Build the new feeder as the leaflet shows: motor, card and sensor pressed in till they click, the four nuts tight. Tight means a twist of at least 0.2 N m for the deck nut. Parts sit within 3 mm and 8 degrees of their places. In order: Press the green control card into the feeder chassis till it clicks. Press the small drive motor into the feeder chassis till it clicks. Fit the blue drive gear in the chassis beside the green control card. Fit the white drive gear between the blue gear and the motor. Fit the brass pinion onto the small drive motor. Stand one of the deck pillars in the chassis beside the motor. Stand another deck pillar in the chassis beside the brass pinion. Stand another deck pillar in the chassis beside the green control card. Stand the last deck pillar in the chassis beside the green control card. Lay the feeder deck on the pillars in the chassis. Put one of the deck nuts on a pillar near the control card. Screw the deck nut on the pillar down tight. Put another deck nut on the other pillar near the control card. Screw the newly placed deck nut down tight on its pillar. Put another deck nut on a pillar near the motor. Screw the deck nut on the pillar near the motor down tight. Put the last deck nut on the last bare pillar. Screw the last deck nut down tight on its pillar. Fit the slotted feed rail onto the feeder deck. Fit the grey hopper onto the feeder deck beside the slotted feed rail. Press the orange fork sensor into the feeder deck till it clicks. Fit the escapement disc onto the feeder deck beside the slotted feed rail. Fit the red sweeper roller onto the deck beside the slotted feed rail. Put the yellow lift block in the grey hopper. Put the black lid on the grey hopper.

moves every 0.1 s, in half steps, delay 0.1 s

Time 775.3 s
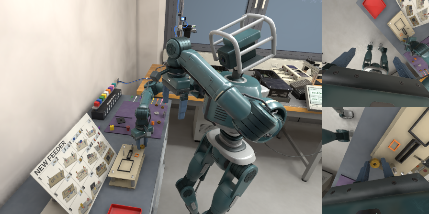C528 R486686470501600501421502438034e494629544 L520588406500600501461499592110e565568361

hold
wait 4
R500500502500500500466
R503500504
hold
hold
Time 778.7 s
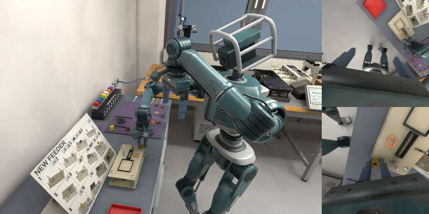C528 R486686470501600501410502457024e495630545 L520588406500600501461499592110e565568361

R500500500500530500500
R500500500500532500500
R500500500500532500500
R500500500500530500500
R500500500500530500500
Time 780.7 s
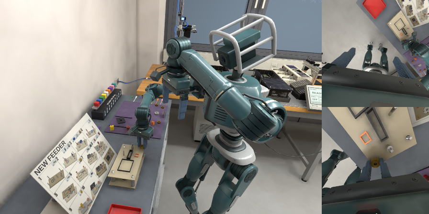C528 R485686470502600500415502553024e497634545 L520588406500600501461499592110e565568361

R500500500500576500500
R500500500500576500500
R500500500500578500500
R500500500500578500500
R500500500502578500500
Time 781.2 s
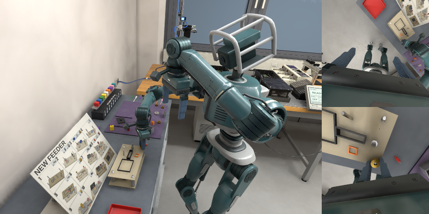C528 R485686470501600499471501596024e498638544 L520588406500600501461499592110e565568361

R500500500502578500500
R500500500500578500500
R500500500500578502500
R500500500500578502500
R500500500500578500500
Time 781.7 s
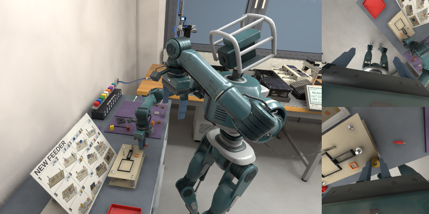C528 R484686470499600499542501591024e500642543 L520588406500600501461499592110e565568361

R500500500500578500500
R500500500500578500500
R500500500500576500500
R500500500500578500500
R500500500500572500500
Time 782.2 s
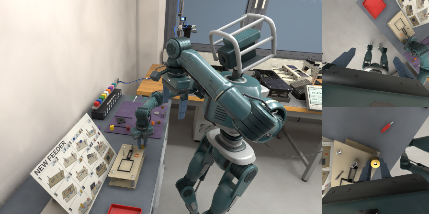C528 R485686471499600500591501541024e503646542 L520588406500600501461499592110e565568361

R500500500500546500500
hold
hold
hold
R500500500500500500515
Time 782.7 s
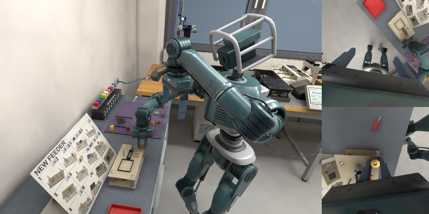C528 R485686471499600500599501514024e504649541 L520588406500600501461499592110e565568361

R500500500500500500514
hold
hold
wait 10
R500500500500486500500
R500500500500462500500
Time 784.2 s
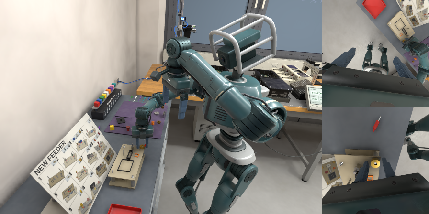C528 R485686471499600500599501514038e504649541 L520588406500600501461499592110e565568361

R500500500500444500500
R500500500500438500500
R500500500500438500500
R500500500500438500500
R500500500500438498500
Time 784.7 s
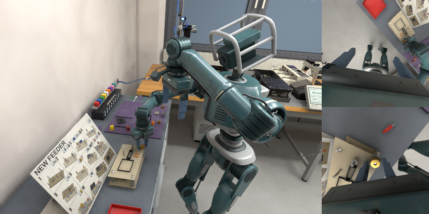C528 R485686471499600500581501558038e502646542 L520588406500600501461499592110e565568361

R500500500500438498500
R498500500500440500500
R498500500500440500500
R500500502500438500500
R500498500500438500500
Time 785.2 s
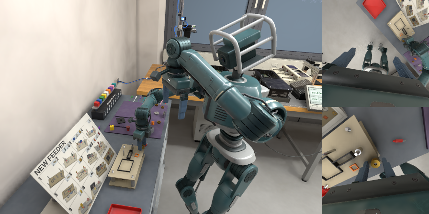C528 R484686470500600499536500593038e500642543 L520588406500600501461499592110e565568361

R500500500500438500500
R500500500500440500500
R500500500500438498500
R500500500500438498500
R500500500500438500500
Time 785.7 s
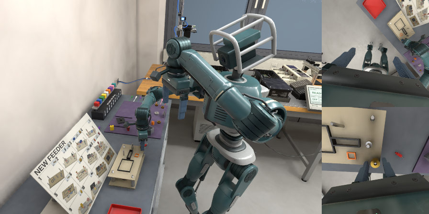C528 R485686470501600500479501598038e498639543 L520588406500600501461499592110e565568361

R500500502498438500500
R500500502500438500500
R500498500500438500500
R502500498500438498500
R502500498500438498500
